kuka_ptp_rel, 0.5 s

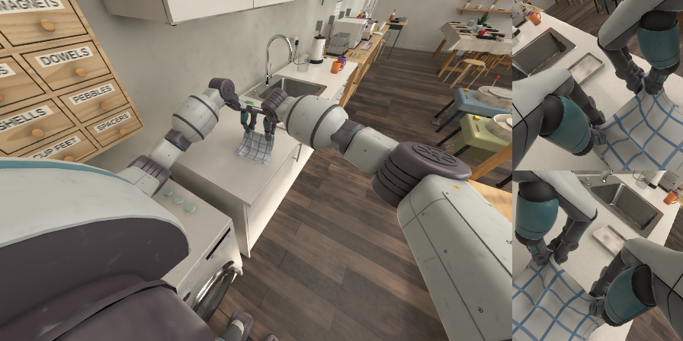R joints 87 -8 -89 64 -130 65 -117, 726 371 1006, -7 6 -100, 95 31 -5, 0, tips 21 48 153, 31 65 156, 6 64 153. L joints 39 45 -8 87 58 -79 -9, 723 483 1005, -8 -7 -99, -96 27 5, 0, tips 21 -48 153, 32 -65 156, 6 -63 152. Torso joints 557. Head 33 49. Camera 110 43 1535, 55 36 -75, 54 -84 0

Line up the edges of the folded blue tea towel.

R: PTP_REL {A1 -2.73, A2 -5.50, A3 -1.31, A4 -16.27, A5 0.22, A6 -9.29, A7 -6.74}
L: PTP_REL {A1 4.49, A2 -4.74, A3 -3.05, A4 -11.68, A5 -2.23, A6 6.94, A7 -6.85}
